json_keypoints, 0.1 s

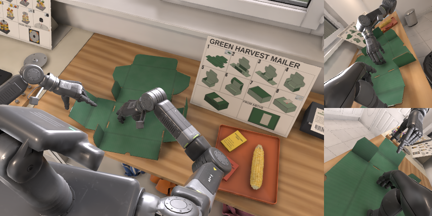R 456 39 777, 1 1 -100, 11 99 1, 69, tips 15 4 124, 21 89 125, 4 89 125, -12 90 122, -27 92 108. L 448 241 856, 2 -10 -99, -24 97 -10, 72, tips 15 13 123, 15 -105 124, 6 -43 74, -10 -40 66, -21 -39 60. Base. Camera -73 -234 1728, 55 14 -83, 21 -98 -3
{"right": {"points": [455.0, 38.0, 896.9, 451.4, -5.4, 776.5, 461.1, 83.3, 777.3], "thumb": [15.1, 4.4, 123.9], "index": [21.1, 88.6, 125.3], "middle": [4.2, 88.6, 124.9], "ring": [-12.4, 89.9, 122.0], "little": [-27.4, 91.5, 108.4]}, "left": {"points": [446.0, 253.0, 975.4, 437.6, 285.1, 851.3, 459.4, 196.5, 860.8], "thumb": [15.2, 12.5, 122.8], "index": [15.1, -105.0, 123.9], "middle": [6.2, -43.5, 74.2], "ring": [-9.5, -39.9, 66.3], "little": [-21.1, -39.0, 60.0]}, "base": [0.0, 0.0, 0.000]}

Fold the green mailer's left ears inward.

{"right": {"points": [457.4, 23.1, 901.6, 454.9, -20.0, 781.3, 462.2, 67.7, 781.9], "thumb": [15.3, 5.8, 124.7], "index": [20.5, 88.1, 124.8], "middle": [4.1, 89.1, 125.5], "ring": [-12.4, 90.0, 122.0], "little": [-27.4, 91.5, 108.5]}, "left": {"points": [431.4, 247.5, 987.9, 424.0, 276.0, 864.2, 443.9, 194.7, 872.9], "thumb": [15.2, 5.5, 123.8], "index": [15.1, -101.0, 124.9], "middle": [6.2, -43.5, 74.3], "ring": [-9.8, -40.7, 65.6], "little": [-21.7, -39.1, 60.1]}}
